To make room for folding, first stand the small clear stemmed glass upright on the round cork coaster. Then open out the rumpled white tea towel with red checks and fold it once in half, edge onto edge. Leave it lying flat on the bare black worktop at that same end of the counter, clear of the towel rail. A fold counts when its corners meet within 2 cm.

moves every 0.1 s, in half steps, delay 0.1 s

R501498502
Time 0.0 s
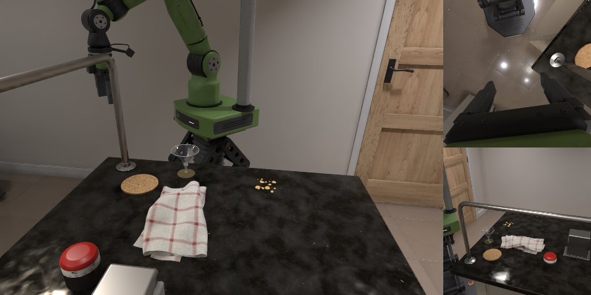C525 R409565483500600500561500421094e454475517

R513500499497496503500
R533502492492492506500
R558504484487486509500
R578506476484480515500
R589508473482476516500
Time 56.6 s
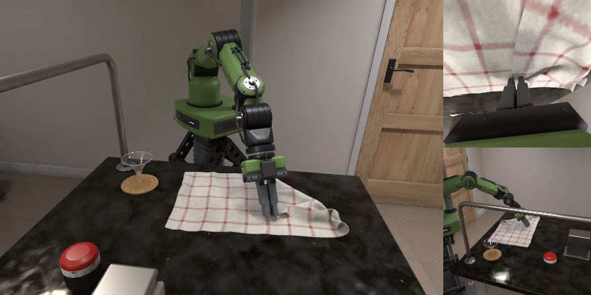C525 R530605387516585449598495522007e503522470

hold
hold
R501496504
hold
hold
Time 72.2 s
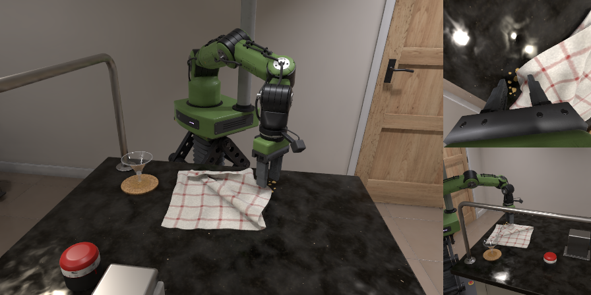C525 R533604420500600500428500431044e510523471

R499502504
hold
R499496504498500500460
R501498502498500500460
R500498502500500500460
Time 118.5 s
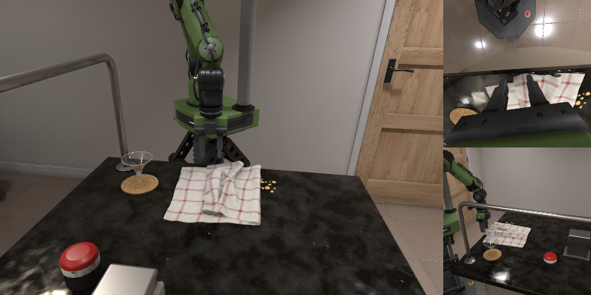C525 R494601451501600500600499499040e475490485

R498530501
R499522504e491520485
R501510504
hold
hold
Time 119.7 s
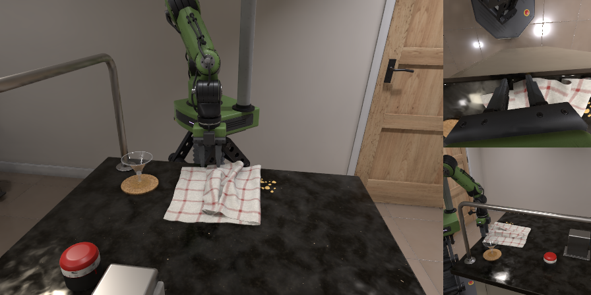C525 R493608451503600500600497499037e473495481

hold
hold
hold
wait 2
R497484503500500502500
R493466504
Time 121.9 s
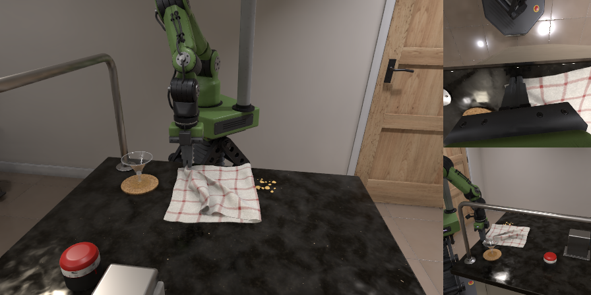C525 R476606447500600500600500499002e465495484

hold
R500498502
hold
hold
hold
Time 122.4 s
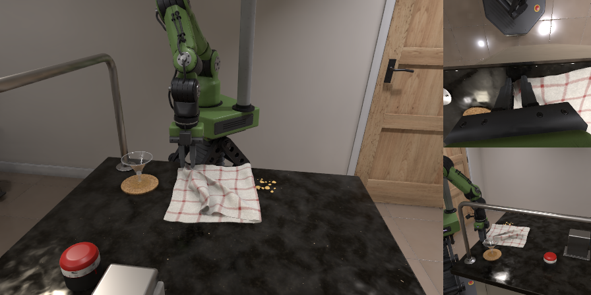C525 R476606447499600500600501499021e466495483

R501496502500500500521
hold
hold
R499498504
R499494504
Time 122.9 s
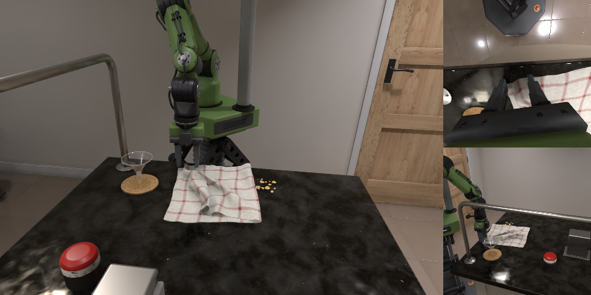C525 R476606447499600500600501499042e466495483

R500476502
R502454500
R508436492496500499500
R515430475494500499500
R529448443492500500500
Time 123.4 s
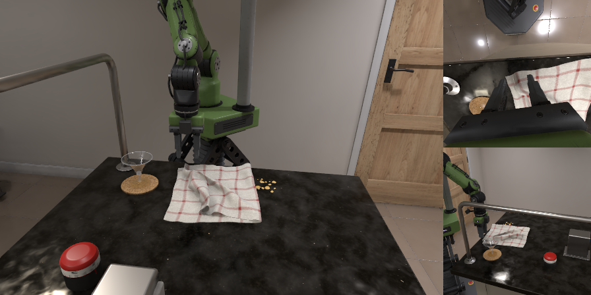C525 R477596445500600498600500499042e467490488

R544470416487500501500
R550484401485500500500
R547488396484500500496
R538494398484500500500
R529500400484500500492
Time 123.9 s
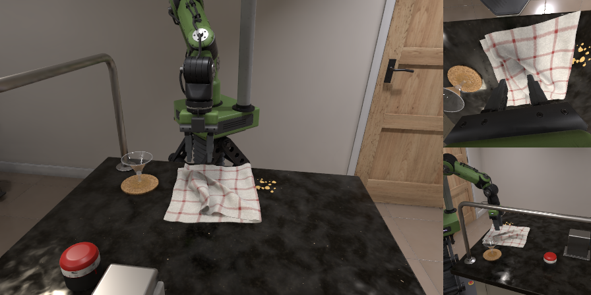C525 R488589421500599487600500499042e475494482

R524508399484500500500
R521512402484500500490
R516512420484500500500
R511508441487500501500
R504502468
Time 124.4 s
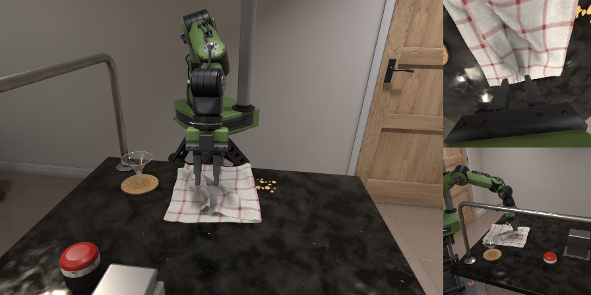C525 R493592397500597475600500499032e484510472

R501500490496500501500
hold
hold
hold
hold
R492510500500500494500
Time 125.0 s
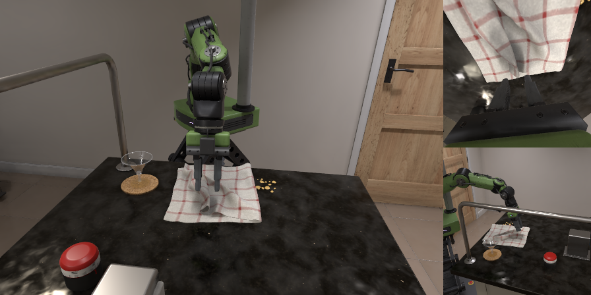C525 R494592394499596472600500499032e486514470

R484522500499500487497
R480530499500500485500
R484530498499498487500
R494530500500498492500
R501528502
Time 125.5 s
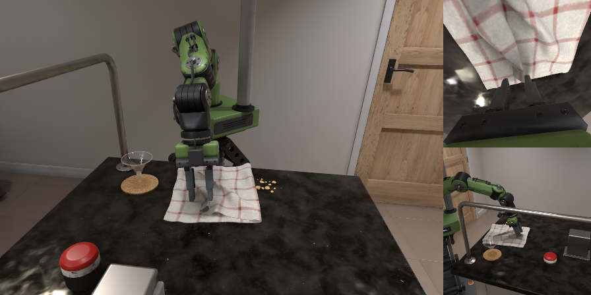C525 R490600393509596472600490499029e479518469

R507526504
R507522504
R503512503
hold
hold
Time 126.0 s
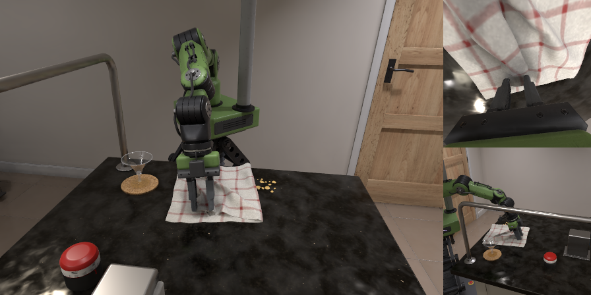C525 R491606393510596473599490500029e479522467

R501496504500500500490
R501496504500500500490
R501496502498500500490
R501496502498500500490
R499496504500502500490
R499498504500502500490
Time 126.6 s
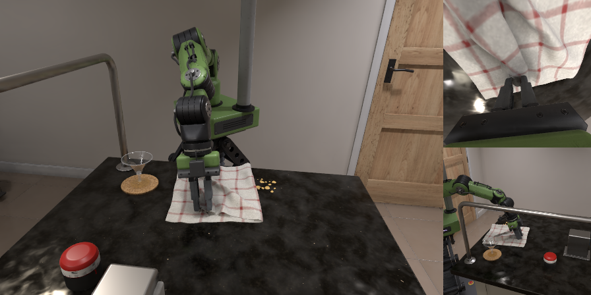C525 R491605393510595472599489500019e478521467

R500498502500500500491
R500498502500500500495
hold
R501496504
hold
hold
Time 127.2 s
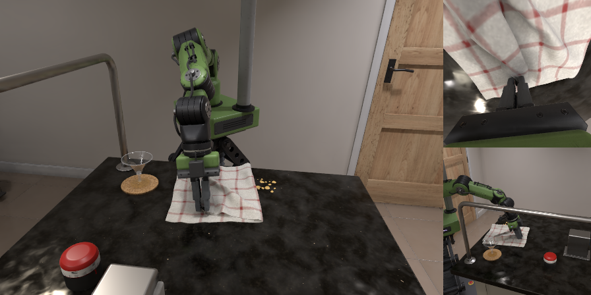C525 R491606393510596472599489499009e478522467

hold
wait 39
R502484500499500504500
R501470496499500506500
R500462492498500508500
R497462489498500510500
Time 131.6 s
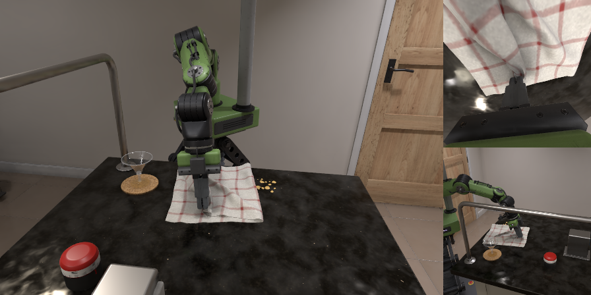C525 R491603392508596472600492499002e480520468

R497464489495500511500
R495470488495500511500
R498480493
hold
hold
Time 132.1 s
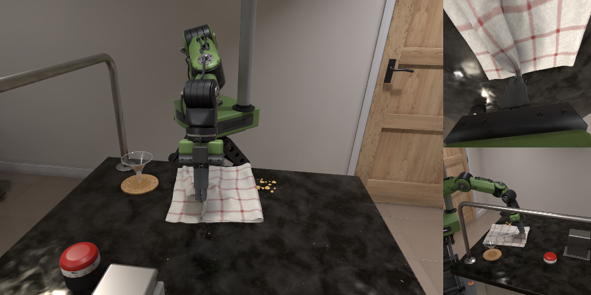C525 R490595388500595469600500499002e485519468

hold
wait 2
R485496500494500500500
R469494498489500501500
R457496497487500501500
R456502495485500500500
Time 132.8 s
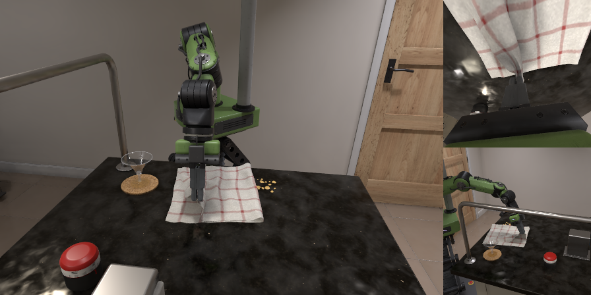C525 R487595388499594466600500499002e483517469

R460512496486500499500
R466518496488500499500
R474524497
R484528498
R490526499
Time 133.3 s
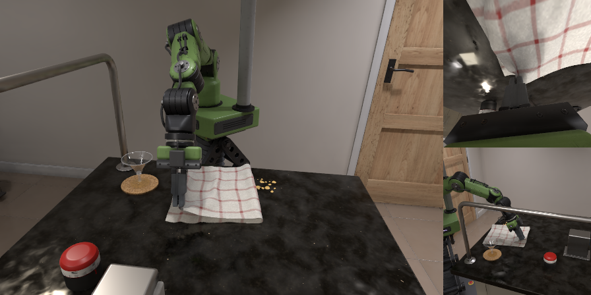C525 R477599386500590456600500499002e474517469

R496522501
R497512503
hold
hold
R501496502
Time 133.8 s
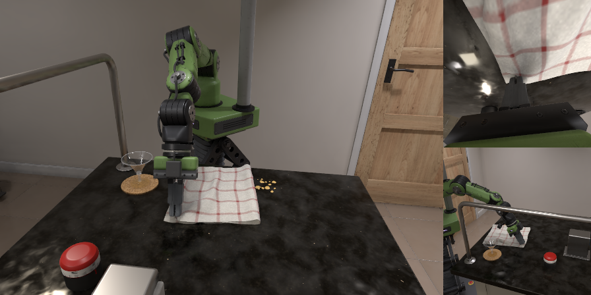C525 R475605386500590456600500499002e473520468

R501496502498500500523
hold
hold
hold
hold
hold
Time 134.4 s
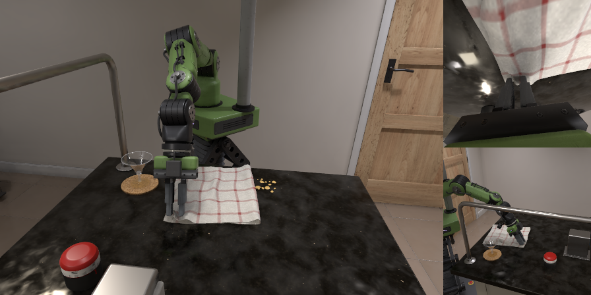C525 R476605385500590456600500499023e473520468

R501498502500500500525
hold
hold
R499496504
R499492504
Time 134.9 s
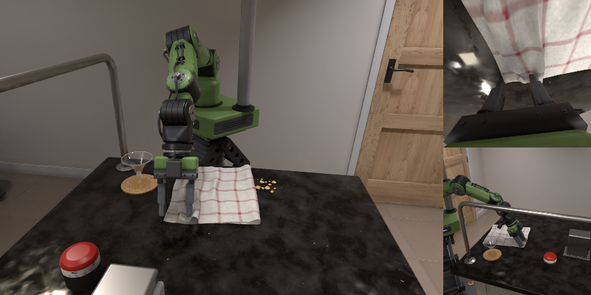C525 R476605385500590456600500499050e473520468

R501476504
R501458504
R501440511502500500500
R502434523506500501500
R509446554516500500500
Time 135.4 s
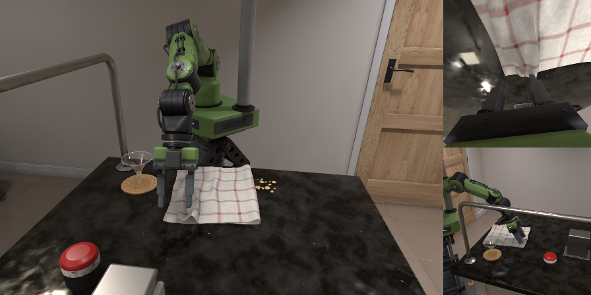C525 R476597386500590456600500499050e473515470

R512466583527500501500
R514478599533500500500
R517484605535500499500
R516486607535500499500
R515486605535500501500e501472519
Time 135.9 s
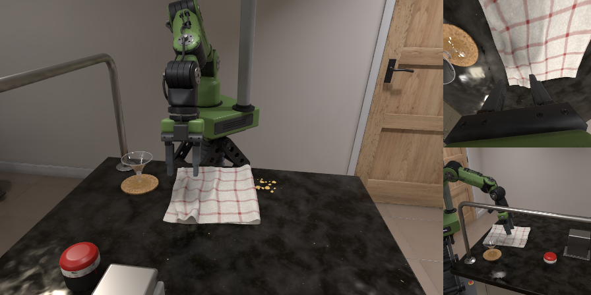C525 R479588406500597478600500499050e475501477

R513486586529500501500
R509490562521500499500
R506494534513500499500
hold
hold
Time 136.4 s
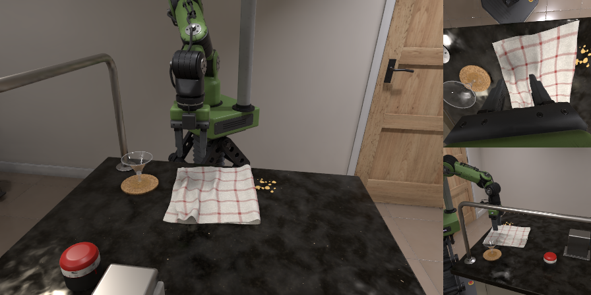C525 R482586425500600499600500499050e475495481

hold
R499504481492500500495
R497512454484500500488
R496522427475500500500
R496526408469500500486
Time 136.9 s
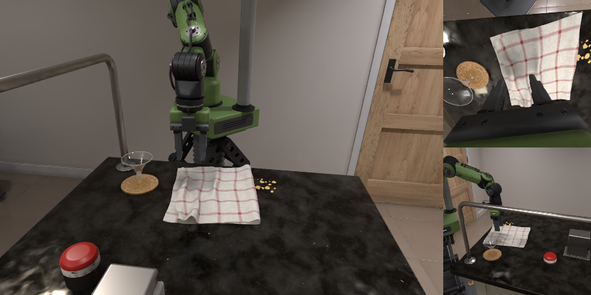C525 R482587420500600494600500499044e475498479

R496526402467500500500
R496524402467500500496
R496518418471500501500
R497512439477500500500
R498504468485500500500
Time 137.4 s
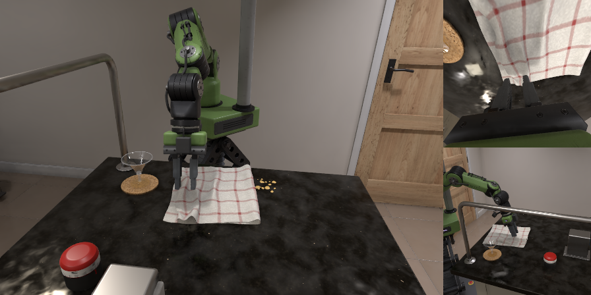C525 R480595396500595468600500499026e476510472

R500500492
hold
hold
R496510493502500499500
R494524484507500496500
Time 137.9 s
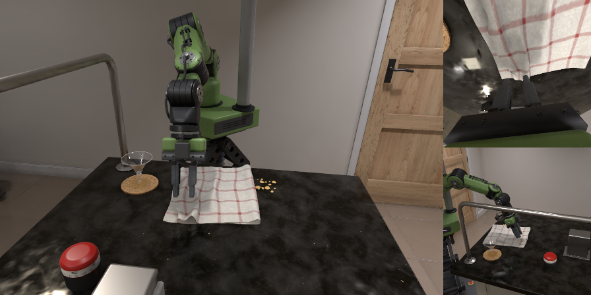C525 R480596391500593463600500499026e475512471

R494532484510500494500
R495530488507500496500
R497528495
R500522500
R501512502500500500500
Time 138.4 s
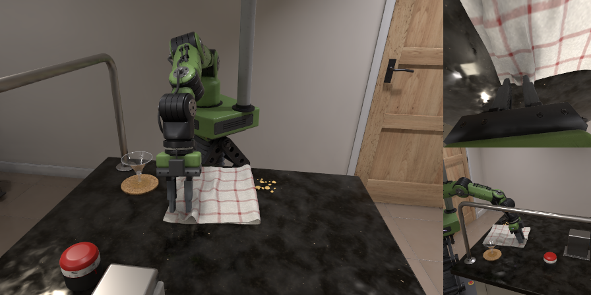C525 R478604387503595469600497499026e477525466

hold
R499498504
R499498504500500500474
hold
hold
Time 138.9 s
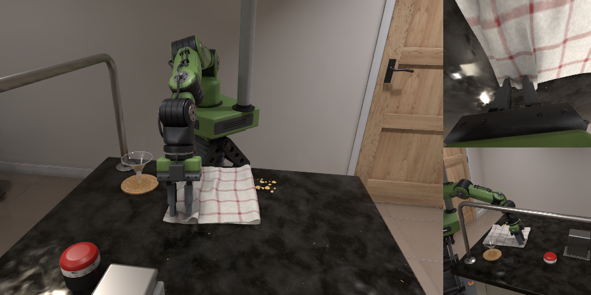C525 R478606387503595469600497499026e477527466

hold
hold
hold
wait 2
R495484503499500504500
R489472503499500506500
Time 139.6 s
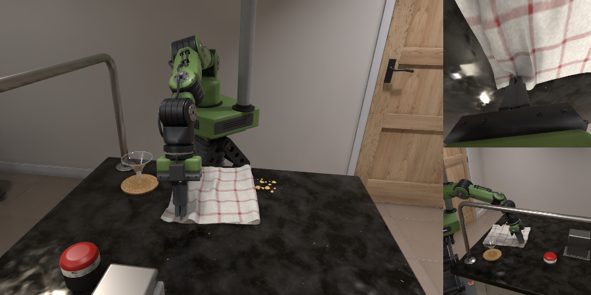C525 R479606387503595469600497499002e477527466

R479474503499500506500
R472488503497500503500
R475504502
R483514504
R493510504
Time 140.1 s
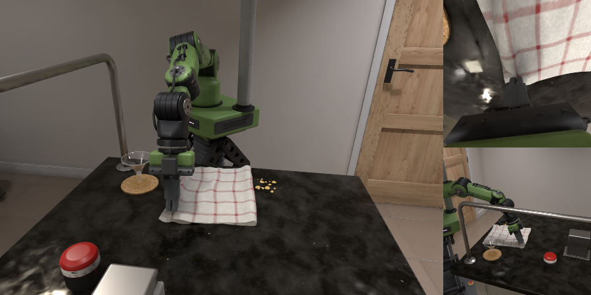C525 R473602387499595467600500499002e475524467

hold
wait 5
R499496504
hold
hold
hold
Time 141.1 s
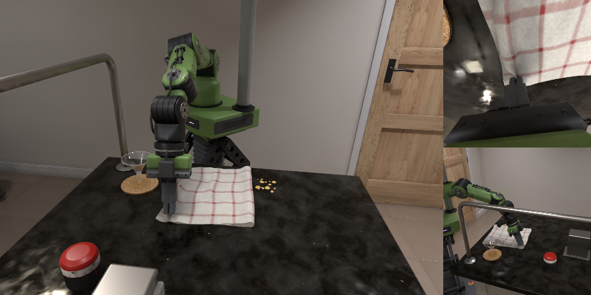C525 R472604387499595467600500499002e474525467

R501496502497500514500
R501496502496498526500
R503496503496498534500
R501496504496500534500
R501496504496500534500
